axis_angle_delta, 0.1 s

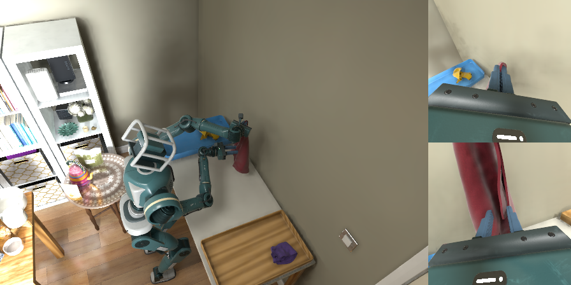R 592 95 1049, 98 -17 -6, -17 -99 0, 30. L 619 79 1285, 64 67 -38, 67 -73 -14, 3. Base. Camera -39 -993 2451, 28 62 -73, 93 -36 4

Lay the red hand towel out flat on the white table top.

right position: 0.0 0.0 0.0; rotation: -0.62 -0.16 0.77 0.1
left position: 0.0 0.0 0.0; rotation: 0.17 -0.41 0.90 0.2; gripper: 0.0
